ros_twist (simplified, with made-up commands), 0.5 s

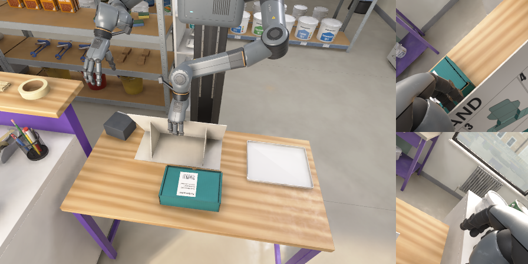R 431 -379 1201, 5 -1 -100, 98 -21 5, 96, tips 17 -13 122, 29 105 124, 6 107 125, -18 107 121. L 486 -80 1035, -37 4 -93, -92 9 38, 70, tips 17 -3 123, 27 -90 124, 6 -90 125, -16 -90 121. Base. Camera 1190 79 1752, -68 -7 -73, -13 99 3

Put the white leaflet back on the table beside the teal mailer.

right_twist: {linear: {x: 0.000, y: 0.000, z: 0.000}, angular: {x: 0.00, y: 0.00, z: 0.00}}
right_gripper: {position: 0.096}
right_thumb: {thumb_x: 0.000, thumb_y: 0.000, thumb_z: 0.000}
right_index: {index_x: 0.000, index_y: 0.000, index_z: 0.000}
right_middle: {middle_x: 0.000, middle_y: 0.000, middle_z: 0.000}
right_ring: {ring_x: 0.000, ring_y: 0.000, ring_z: 0.000}
left_twist: {linear: {x: 0.047, y: -0.005, z: 0.111}, angular: {x: 0.00, y: 0.00, z: 0.00}}
left_gripper: {position: 0.096}
left_thumb: {thumb_x: 0.001, thumb_y: 0.030, thumb_z: -0.002}
left_index: {index_x: 0.004, index_y: -0.029, index_z: 0.000}
left_middle: {middle_x: 0.000, middle_y: -0.032, middle_z: 0.001}
left_ring: {ring_x: -0.003, ring_y: -0.034, ring_z: -0.002}
cmd_vel: {linear: {x: 0.000, y: 0.000}, angular: {z: 0.000}}
